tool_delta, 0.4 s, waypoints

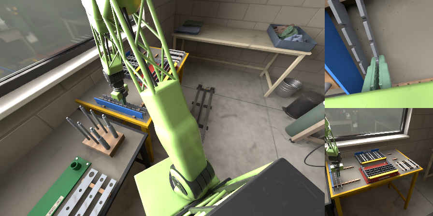R -266 617 568, 0 100 0, 37 0 93, 5. Base. Camera 627, 0 76 65, 100 0 0

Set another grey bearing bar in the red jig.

R500506448500500503495 B500500500
